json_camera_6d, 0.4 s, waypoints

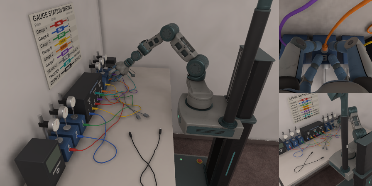R -209 -117 1434, -73 56 39, -53 -9 -85, 28, tips 0 -25 157, 24 0 157, 0 23 156, -22 0 156. Base. Camera 1566, 0 -85 -52
{"arm": {"position": [-0.209, -0.117, 1.434], "rotation": [0.432, 0.826, -0.361, -0.526, -0.094, -0.845], "gripper": 0.028, "thumb": [0.000, -0.025, 0.157], "index": [0.024, 0.000, 0.157], "middle": [0.000, 0.023, 0.156], "ring": [-0.022, 0.000, 0.156]}, "base": [0.000, 0.000, 0.000]}

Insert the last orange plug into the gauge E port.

{"arm": {"position": [-0.196, -0.115, 1.434], "rotation": [0.350, 0.870, -0.349, -0.499, -0.142, -0.855], "gripper": 0.033, "thumb": [0.000, -0.026, 0.158], "index": [0.026, 0.000, 0.157], "middle": [0.000, 0.026, 0.157], "ring": [-0.026, 0.000, 0.157]}, "base": [0.000, 0.000, -0.001]}
